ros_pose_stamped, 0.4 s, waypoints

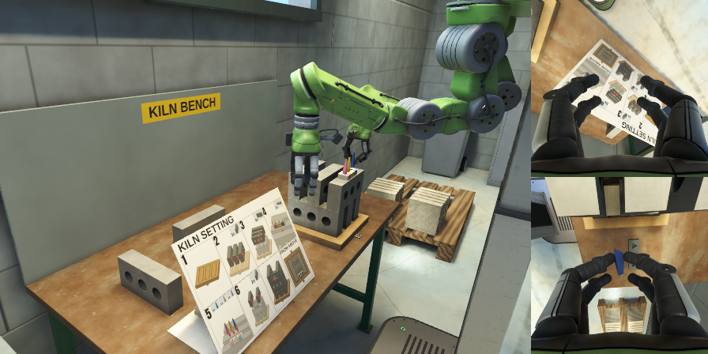R 449 -107 242, 5 1 -100, 100 -2 5, 10, tips 17 -13 146, 18 13 147, -18 20 146, -18 -21 147. L 356 500 344, 0 0 -100, -60 80 0, 57, tips 19 36 146, 18 -37 147, -18 -36 147, -18 36 147. Base. Camera -46 1249 681, 53 -77 -35, -82 -58 3
right_pose: {position: {x: 0.4486, y: -0.1069, z: 0.2423}, orientation: {x: 0.712, y: 0.701, z: 0.021, w: 0.013}}
right_gripper: {position: 0.0097}
right_thumb: {thumb_x: 0.0173, thumb_y: -0.0126, thumb_z: 0.1457}
right_index: {index_x: 0.0184, index_y: 0.0132, index_z: 0.1469}
right_middle: {middle_x: -0.0184, middle_y: 0.0202, middle_z: 0.1465}
right_ring: {ring_x: -0.0184, ring_y: -0.0207, ring_z: 0.1466}
left_pose: {position: {x: 0.3558, y: 0.5003, z: 0.3436}, orientation: {x: 0.316, y: -0.949, z: -0.002, w: 0.000}}
left_gripper: {position: 0.0570}
left_thumb: {thumb_x: 0.0185, thumb_y: 0.0365, thumb_z: 0.1462}
left_index: {index_x: 0.0184, index_y: -0.0366, index_z: 0.1469}
left_middle: {middle_x: -0.0184, middle_y: -0.0363, middle_z: 0.1467}
left_ring: {ring_x: -0.0184, ring_y: 0.0363, ring_z: 0.1470}
base: {forward: 0.0000, left: 0.0000, turn_left: 0.000}

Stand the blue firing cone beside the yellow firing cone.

right_pose: {position: {x: 0.4037, y: -0.0215, z: 0.3056}, orientation: {x: 0.712, y: 0.701, z: 0.032, w: 0.010}}
right_gripper: {position: 0.0000}
right_thumb: {thumb_x: 0.0177, thumb_y: -0.0104, thumb_z: 0.1447}
right_index: {index_x: 0.0184, index_y: 0.0097, index_z: 0.1459}
right_middle: {middle_x: -0.0184, middle_y: 0.0209, middle_z: 0.1465}
right_ring: {ring_x: -0.0184, ring_y: -0.0214, ring_z: 0.1467}
left_pose: {position: {x: 0.3554, y: 0.5003, z: 0.3438}, orientation: {x: 0.316, y: -0.949, z: -0.001, w: 0.000}}
left_gripper: {position: 0.0569}
left_index: {index_x: 0.0184, index_y: -0.0365, index_z: 0.1469}
left_middle: {middle_x: -0.0184, middle_y: -0.0362, middle_z: 0.1467}
left_ring: {ring_x: -0.0184, ring_y: 0.0353, ring_z: 0.1464}
base: {forward: 0.0000, left: -0.0001, turn_left: 0.000}
